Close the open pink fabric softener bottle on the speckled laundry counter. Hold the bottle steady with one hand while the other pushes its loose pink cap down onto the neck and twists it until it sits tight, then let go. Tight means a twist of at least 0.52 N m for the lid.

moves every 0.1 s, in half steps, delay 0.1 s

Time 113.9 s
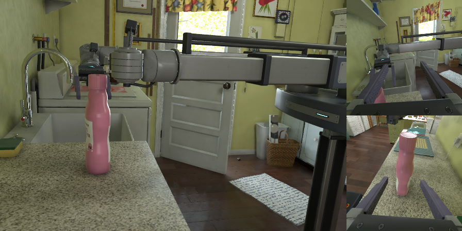C512 R447541472530548418406500466080e453511528 L472511462484500599599500516080e505511410

hold
hold
hold
hold
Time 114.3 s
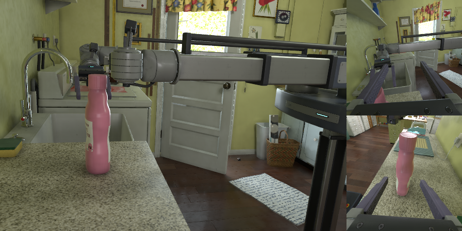C512 R447541472530548418406500466080e453511528 L472511462485500599599500515080e505511410

hold
hold
hold
hold
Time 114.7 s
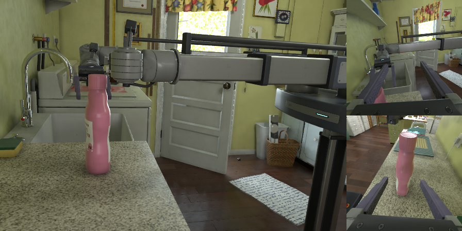C512 R447541472530548418406500466080e453511528 L472511462485500599599500515080e505511410

done
